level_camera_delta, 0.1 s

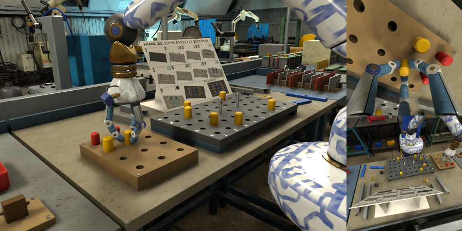R -115 246 638, 0 100 0, -70 0 72, 18, tips 0 -18 146, 15 9 146, -13 8 146. Base. Camera 298, -1 29 96, 100 2 0

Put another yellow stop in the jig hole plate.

R500497500500500500485t500514493i481489489m517490490
